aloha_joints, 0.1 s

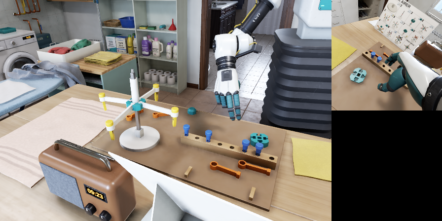R joints 9 34 108 40 -75 18, 488 -340 141, 0 24 -97, 100 -4 -1, 70, tips 15 4 124, 24 89 126, 6 89 125, -10 40 66, -21 39 60. Torso joints 463. Base. Camera 1239 -383 553, -84 -22 -49, -24 97 -4
[0.163, 0.601, 1.885, 0.700, -1.314, 0.318, 0.73, 0.015, 0.004, 0.124, 0.024, 0.089, 0.126, 0.006, 0.089, 0.125, -0.010, 0.040, 0.066, -0.021, 0.039, 0.060, 0.463, 0.000, 0.000, 0.000]

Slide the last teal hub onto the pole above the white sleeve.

[0.122, 0.440, 1.880, 0.618, -1.293, 0.255, 0.73, 0.015, 0.004, 0.124, 0.024, 0.089, 0.126, 0.006, 0.089, 0.125, -0.010, 0.040, 0.065, -0.021, 0.039, 0.060, 0.463, 0.000, 0.000, 0.000]
